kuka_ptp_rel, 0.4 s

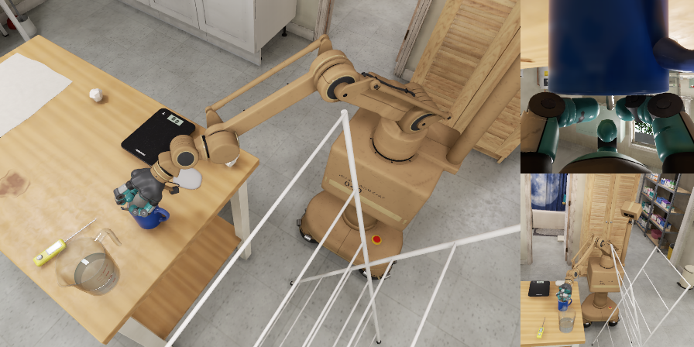R joints 38 55 116 21 32 -84, 754 -510 985, 79 -37 -50, 59 68 43, 21, tips 0 -21 110, 18 11 110, -18 11 110. Torso joints 40. Camera 936 63 1855, -45 -32 -84, -57 82 0

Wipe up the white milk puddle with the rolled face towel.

PTP_REL {A1 0.09, A2 -1.53, A3 -0.29, A4 0.14, A5 0.03, A6 -0.16}
GRIP(22.2)
